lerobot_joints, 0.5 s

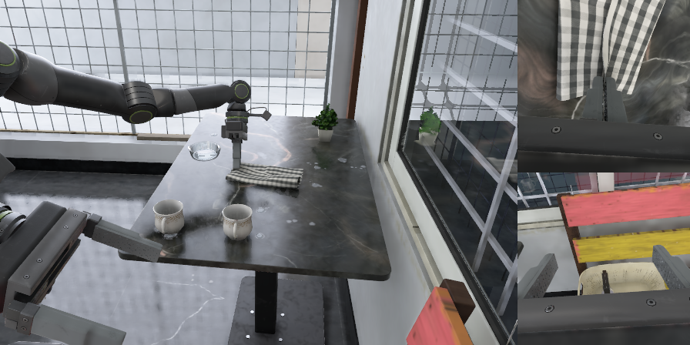R joints 30 29 140 17 -99 26, 547 -270 990, 93 0 -38, 0 -100 0, 110. L joints 42 49 36 63 -102 -28, 561 524 727, 2 -47 -88, -6 -88 47, 2. Torso joints 567. Camera 689 -575 1288, -5 88 -47, 100 6 1
{"right_j1.pos": 29.9, "right_j2.pos": 28.7, "right_j3.pos": 139.6, "right_j4.pos": 16.6, "right_j5.pos": -98.8, "right_j6.pos": 25.6, "right_grip.pos": 100, "left_j1.pos": 42.2, "left_j2.pos": 48.5, "left_j3.pos": 35.9, "left_j4.pos": 63.2, "left_j5.pos": -101.8, "left_j6.pos": -28.0, "left_grip.pos": 2, "t1.pos": 567.1}

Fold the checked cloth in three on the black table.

{"right_j1.pos": 29.9, "right_j2.pos": 28.7, "right_j3.pos": 139.6, "right_j4.pos": 16.7, "right_j5.pos": -98.8, "right_j6.pos": 25.6, "right_grip.pos": 100, "left_j1.pos": 42.1, "left_j2.pos": 48.6, "left_j3.pos": 36.0, "left_j4.pos": 63.4, "left_j5.pos": -101.7, "left_j6.pos": -27.5, "left_grip.pos": 26, "t1.pos": 567.0}
